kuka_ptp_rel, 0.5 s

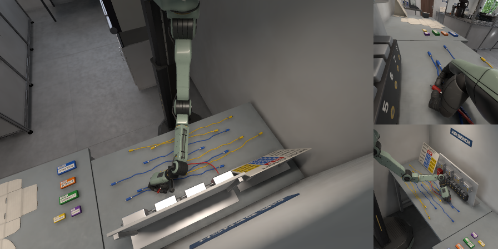R joints 34 31 56 -38 -75 117, 566 -476 861, 34 -24 -91, -71 -71 -7, 3, tips 22 40 129, 24 72 131, 8 53 89, -13 48 79. Torso joints 739. Base. Camera 797 -404 1968, -42 24 -87, 51 86 -1

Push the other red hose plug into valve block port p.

PTP_REL {A1 0.63, A2 -4.20, A3 11.95, A4 2.18, A5 -1.93, A6 -9.64}
GRIP(0.0)
SET_thumb({thumb_x 3.0, thumb_y 23.4, thumb_z -12.0})
SET_index({index_x 4.3, index_y -21.1, index_z -12.5})
SET_middle({middle_x 0.0, middle_y 0.1, middle_z -7.5})
SET_ring({ring_x 0.0, ring_y 0.0, ring_z -5.7})
